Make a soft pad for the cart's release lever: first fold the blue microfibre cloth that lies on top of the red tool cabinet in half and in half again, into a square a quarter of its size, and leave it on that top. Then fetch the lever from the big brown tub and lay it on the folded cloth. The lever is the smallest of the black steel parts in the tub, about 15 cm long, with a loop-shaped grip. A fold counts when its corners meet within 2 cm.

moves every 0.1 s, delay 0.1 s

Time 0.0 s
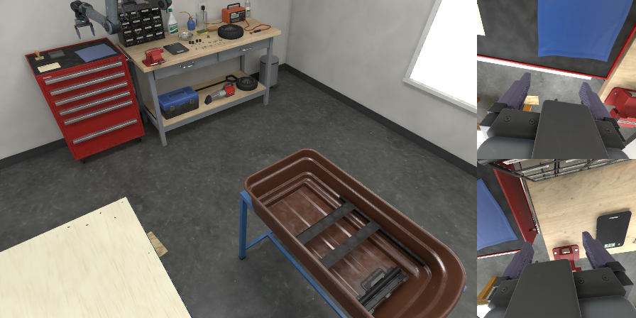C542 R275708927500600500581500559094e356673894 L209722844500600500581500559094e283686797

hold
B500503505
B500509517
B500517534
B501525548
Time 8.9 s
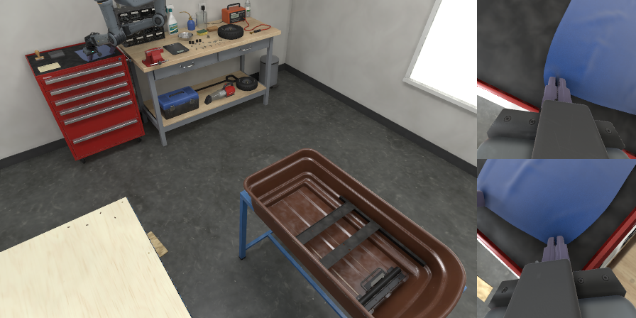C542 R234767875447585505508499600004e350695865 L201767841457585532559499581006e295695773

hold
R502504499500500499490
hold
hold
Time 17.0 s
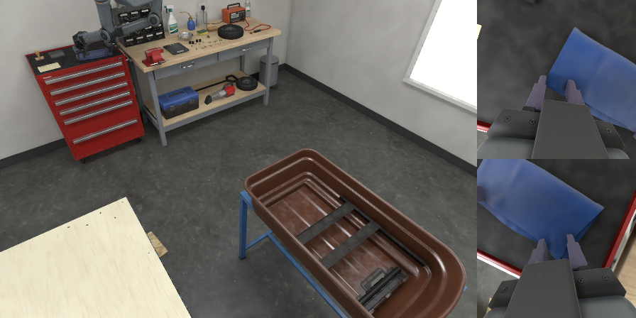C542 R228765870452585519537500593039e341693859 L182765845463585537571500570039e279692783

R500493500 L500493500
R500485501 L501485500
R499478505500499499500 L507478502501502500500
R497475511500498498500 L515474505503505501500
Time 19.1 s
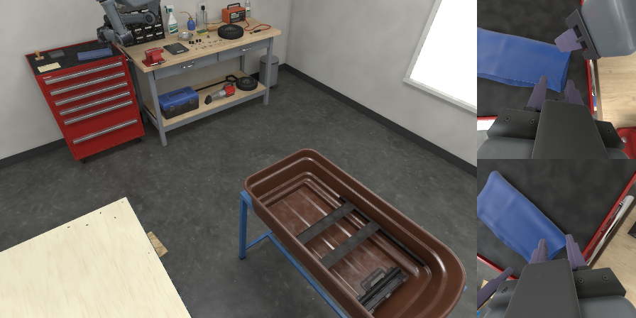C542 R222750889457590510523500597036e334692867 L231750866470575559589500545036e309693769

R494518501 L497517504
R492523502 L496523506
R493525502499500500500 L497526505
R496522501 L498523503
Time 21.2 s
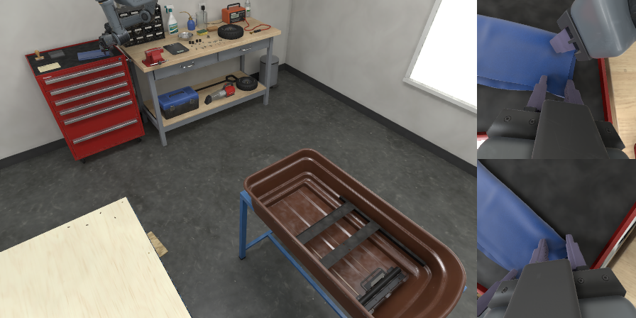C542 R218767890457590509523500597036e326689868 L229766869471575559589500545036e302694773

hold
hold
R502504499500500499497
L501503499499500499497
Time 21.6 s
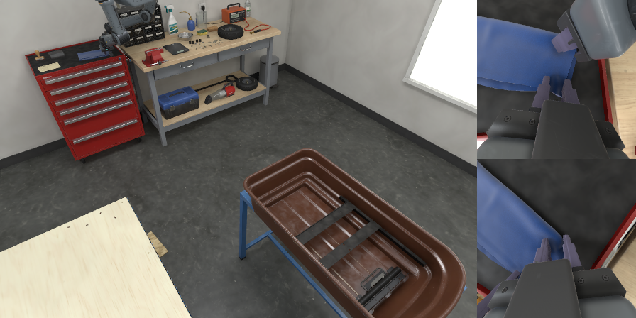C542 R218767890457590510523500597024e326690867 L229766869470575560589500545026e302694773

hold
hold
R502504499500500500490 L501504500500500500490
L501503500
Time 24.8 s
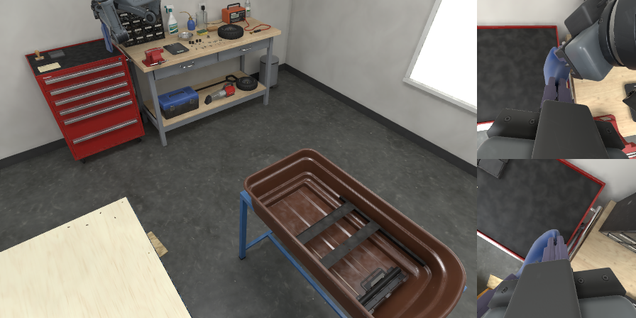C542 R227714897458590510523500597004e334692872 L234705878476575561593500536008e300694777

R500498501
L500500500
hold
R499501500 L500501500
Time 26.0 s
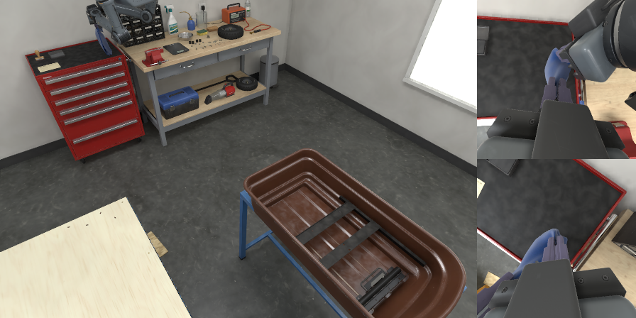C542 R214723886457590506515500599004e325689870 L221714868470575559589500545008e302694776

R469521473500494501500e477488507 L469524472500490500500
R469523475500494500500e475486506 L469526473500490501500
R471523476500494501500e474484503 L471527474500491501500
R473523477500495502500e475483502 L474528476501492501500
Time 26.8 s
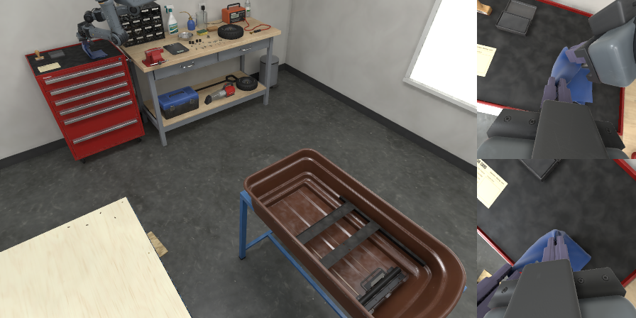C542 R189743865453588500500499600004e302675871 L197737845454573551575500567008e300695772

R501512500499499500500e496496503 L507520500500501500500
R514506510500501497500 L520512511498505498500
R523505516500502496500 L529508518497506498500
R526505518500503496500 L532508521497505498500
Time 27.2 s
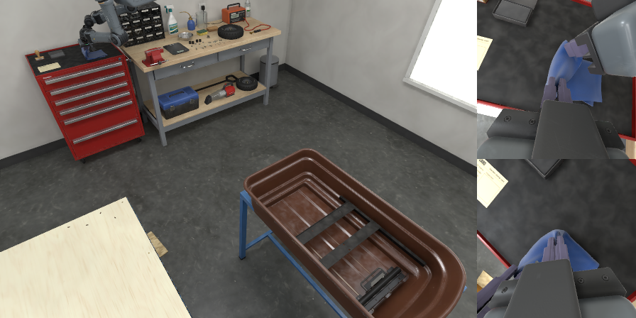C542 R188748864453588500499500600004e300673872 L199746845455572552575500566008e301695770

R526509518 L531510520498503498500
R522511516500501499500 L528512518
R516510511500501500500 L521510513499501500500
R510506507 L514507508
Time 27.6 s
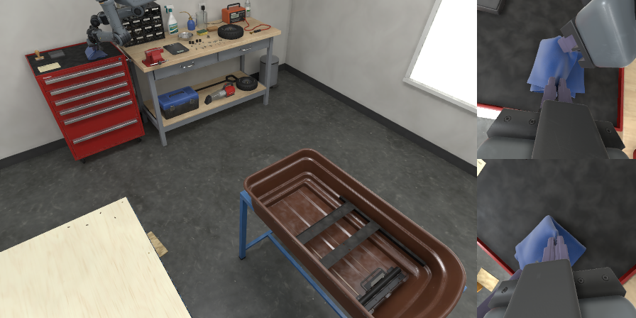C542 R198751871457590501502500600004e311681876 L210750853459575552578500562008e305694770

R505503504 L506503504500500500500
hold
hold
hold
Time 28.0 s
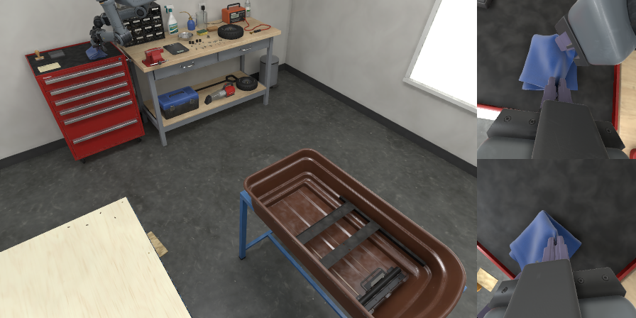C542 R202753874456590501503500600004e314683877 L216753856459575552579500562008e306694771

hold
hold
L500499499
hold
L500500499
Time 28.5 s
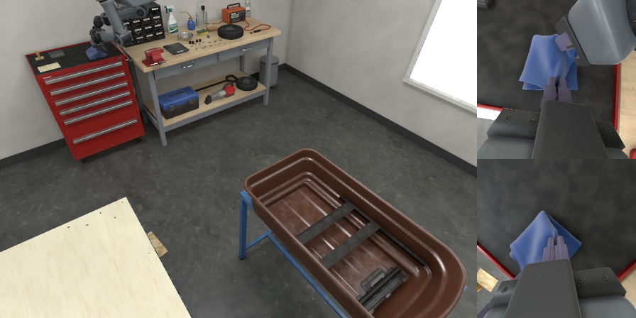C542 R202753874456590501503500600004e314682877 L216752856459575552579500562008e307694771

hold
hold
L500500500
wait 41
R496496498 L495495497
R492491496 L489488494
R486484493 L481480491
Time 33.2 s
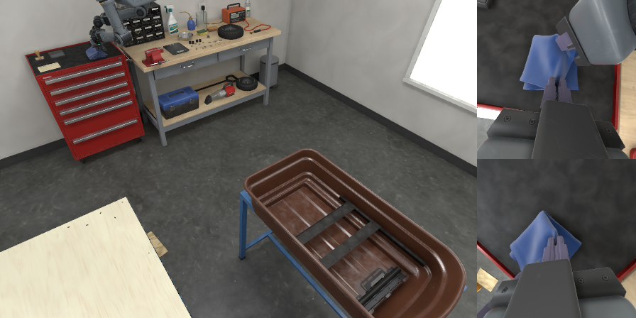C542 R202753874456590501503500600004e313682877 L215752855459575552579500562008e306694770

R483480491500499500500 L476474489500499500500
R482477490 L474470487500498500500
R483477489500499500500 L475469488500498500500
R485479489500498501500 L477470489501497501500
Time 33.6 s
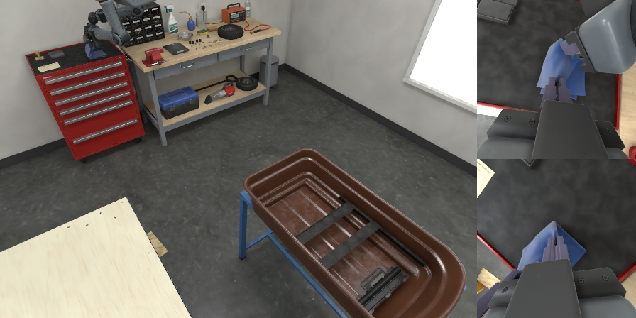C542 R196746870456590501502500600004e307679875 L207742851459575551578500563008e303694771

R487481490500498502500 L479473489502496501500
R487487489500498502500 L482482488502495501500
R486493489500498502500 L483491488501495501500
R489497491 L486496490501496501500
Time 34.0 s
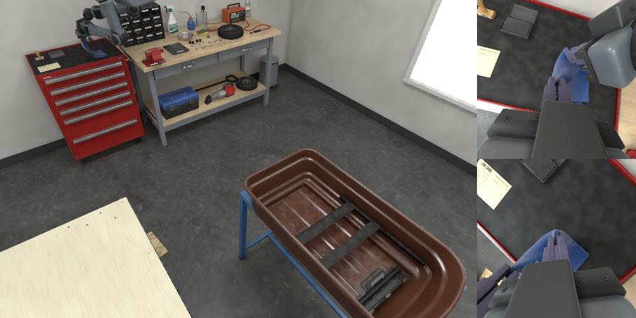C542 R189736865454589499500500600004e303675873 L196730845455573550574500567008e300694773

R493499494501499501500 L491499494501498501500
L496500497500499501500
hold
hold
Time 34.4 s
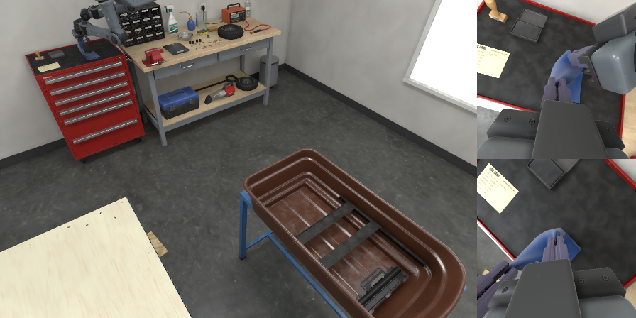C542 R185736862453588500498500600004e300672872 L192729842452572549571500570008e298695773

L500500499
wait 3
R500500501
hold
hold
R505494504 L506493503500501500500
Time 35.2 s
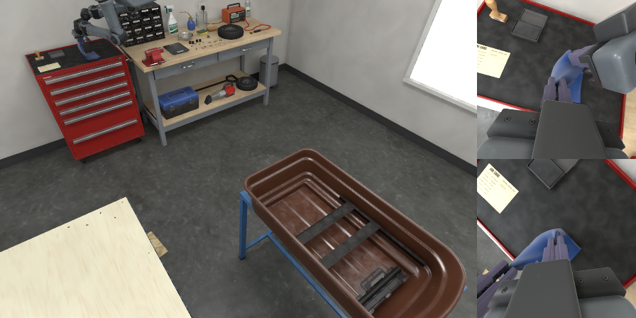C542 R185735862453588499498500600004e300673872 L192729842452572549571500570008e298695773

R510485507500500499500 L513486507499503499500
R518476512499501498500 L521477512499505499500e509498506
R523467516499502498500 L527469516498506499500
R528464519500503498500 L533467519498507498500
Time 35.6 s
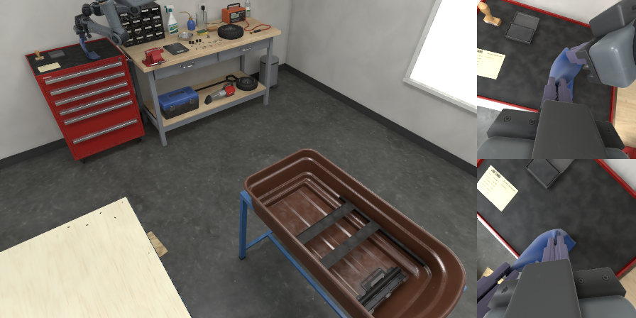C542 R191727866454589499500501600004e305677873 L199721846455573551575500566008e301694774

R528464519500504498500 L534467520499507498500
R529465521500504499500 L535469522499507499500
R531468523500504499500 L536472524499506500500
R533473524500504499500 L537476526500506500500
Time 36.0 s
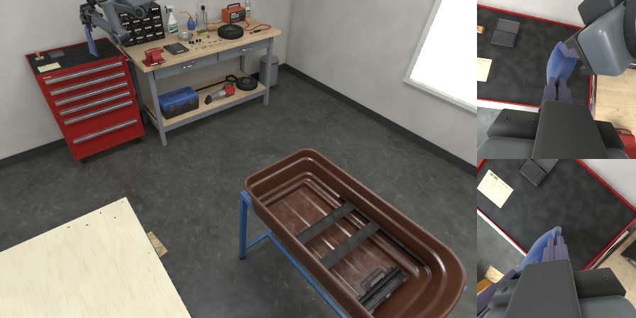C542 R204711875456590502505501600004e314683873 L214706856462575554582500558008e302694773

R534478525500504499500 L539481527500507500500
R537486528500505500500 L542489528500508499500
R539493529500504500500 L542495529500510499500
R542497529501503499500 L544498531500511500500
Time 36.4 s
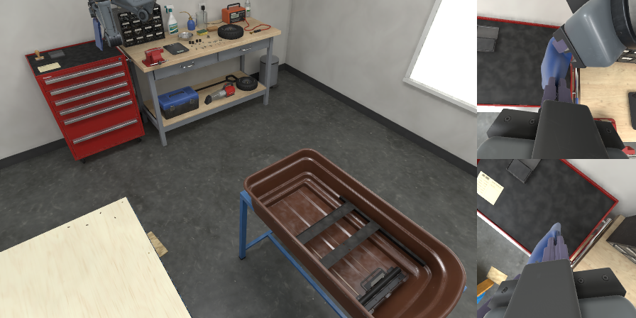C542 R219703887456590504512501599004e323688868 L231700868468576557588500548008e292695766

R541499529501504499500e524509489 L544499530501511500500
R539500528500504500500e523508490 L542501528500511500500
R538501527500504500500 L541502528500510499500
R532503524500505500500 L534504523500509500500
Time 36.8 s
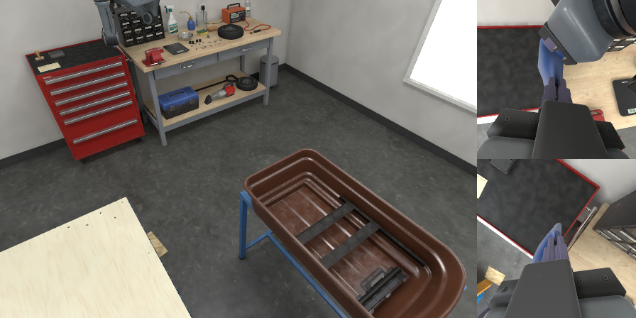C542 R237702900457590507516500599004e333692863 L250700882478575562594500533007e287695768

R526508519500506500500 L528508519500508500500
R519515514500505500500 L519514513500505500500
R512521509500503500500 L513520508501503500500
R505526504500502500500 L506525503
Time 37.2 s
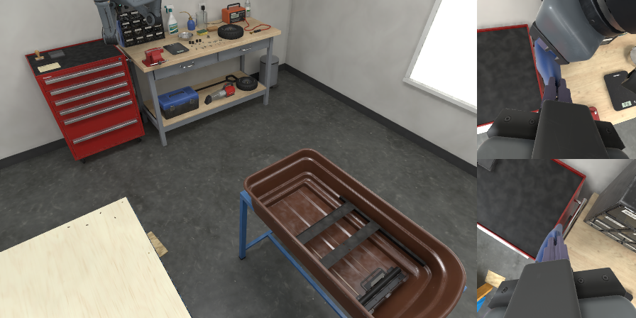C542 R248707908457590510523501597004e340693859 L261704890484575564597500524007e287695772

R502528501 L502528500500501499500
R501522501 L500523500
R500515500 L500515500
R499507500 L499507499
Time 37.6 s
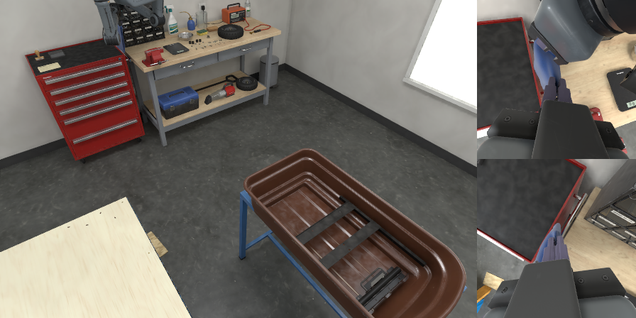C542 R249718908457590510524501597004e346695860 L262715890485575564597500523007e288695769

L500502499
R500500500
hold
hold
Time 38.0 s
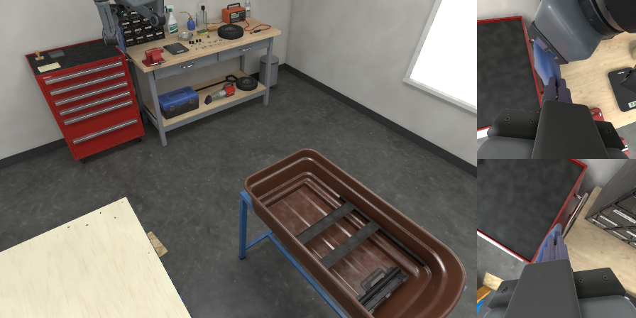C542 R248719908457590510524501597004e347695860 L262716890485575564597500523007e288695768

R495501497500500500500 L496501497500499500500
R490502493500498500500 L490502493500497500500
R483503489501497500500 L483504488500496500500
R478505485501496500500 L478505485500495500500
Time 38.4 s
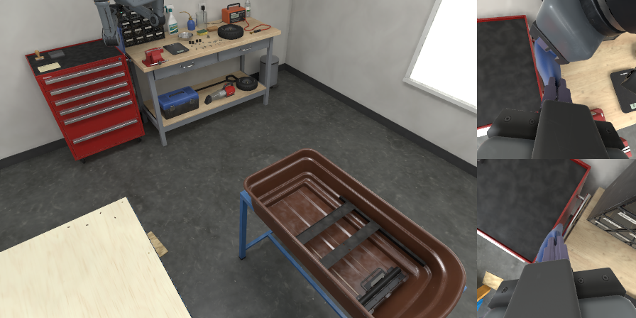C542 R245720906457590509522501598004e346695861 L259717888483575564597500526007e288695767

R476506483500495500500 L475506483500494500500
R474507481500494500500 L474507482500493501500
R475508481500495500500 L474509482500493501500
R475509483500495500500 L475510482500493500500
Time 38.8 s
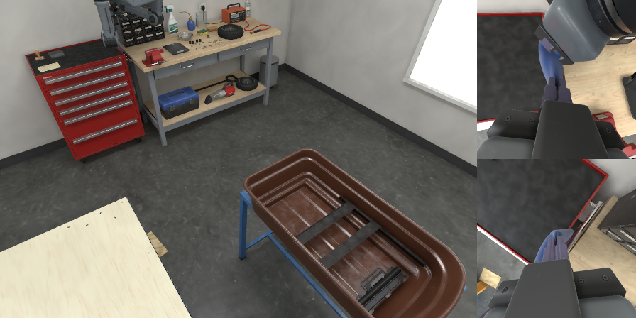C542 R234723898457590507514500599004e342694867 L248720880477575562594500535007e288696762

R476511483500495500500 L476511482499493500500
R476512483500496500500 L475511483500493500500
R477513483500497501500 L475513483500493500500
R477514484500498501500 L477516484500493500500
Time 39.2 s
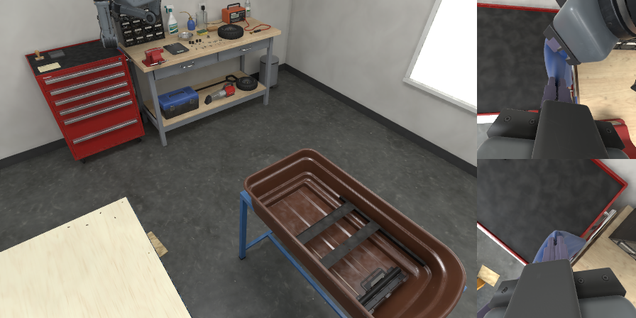C542 R224728890457590504508500600004e335693870 L237725872471575559590500544007e288695757

R478516485 L478517484500494500500
R478516485 L477516484500494500500
R478515484 L477515484500494500500
R477514483 L477514484500495500500
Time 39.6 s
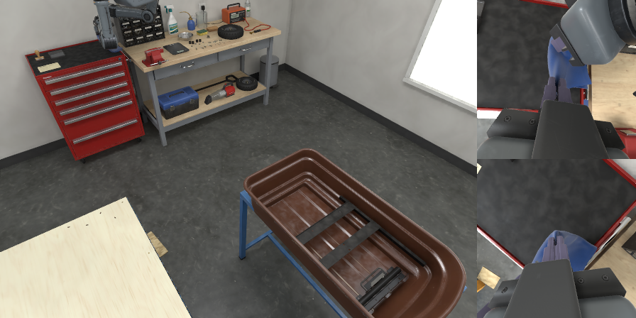C542 R214735883457590503507500600004e329690873 L227732865465575556585500553007e288695754

R477513483500499500500 L476514483500495500500
R476512483 L475513482500495500500
R475511482500498501500 L474511481501496501500
R474509480500497503500 L472510480501496501500
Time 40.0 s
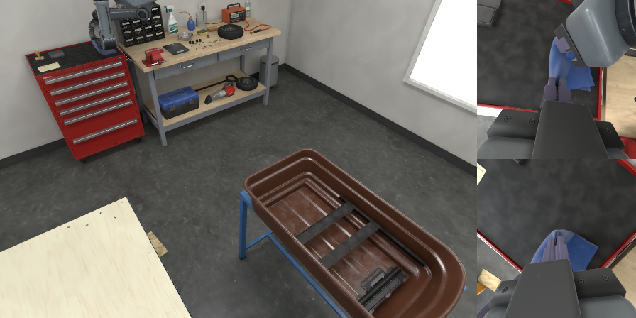C542 R205740877457590503507500600004e319686873 L218738858461575554581500558007e288695752

R474508481500496503500 L471509479501496501500
R475508482500496503500 L472508480502496502500
R480506485500497502500 L478506484502497502500
R488504490500498501500e486489500 L486504490501498501500
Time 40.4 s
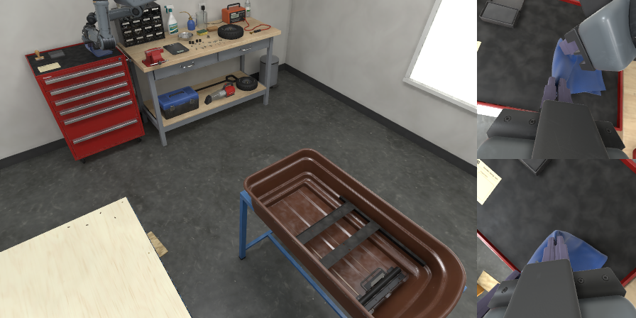C542 R192745867453588501501500600004e308680870 L204742848456572553577500563007e286694750

R494501496 L493501496
R498500500 L498500499500499500500
hold
hold
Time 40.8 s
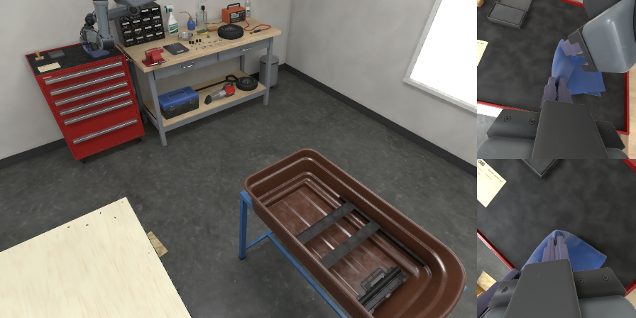C542 R190745865452588500500500600004e304676870 L201743846455572553576500565007e285694749

hold
R500500501 L501501501
R502501505500499500500 L503502506
R503503511500499499500 L505504512499500499500
R505505519500498498500 L509507522498499498500
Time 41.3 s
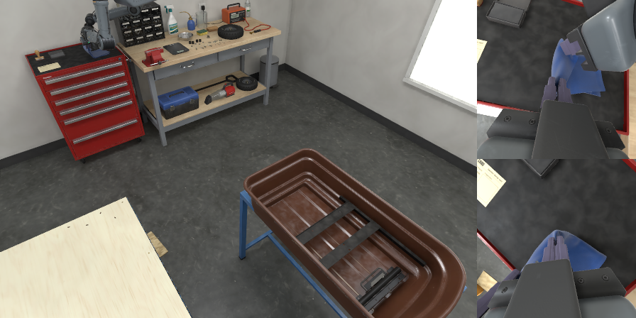C542 R190745865452588500500500600004e304677871 L202743847455572553576500565007e285694750

R506506525500498498500 L513509530498499498500
R511508528500499498500 L518511531499499498500
R514509525500500498500 L521512528499498499500
R517510521 L522512524499498500500
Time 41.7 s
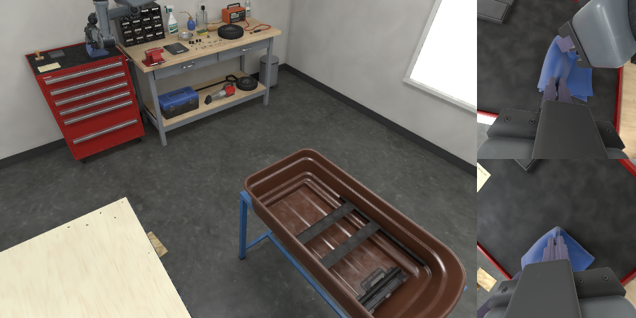C542 R193748876455589499498500600004e305677875 L207747859457574551575499566007e284695758

R517510518500501500500 L522510522500498500500
R514509513500501500500 L518508516500498500500
R509506508 L512505510
R503502504 L505502504
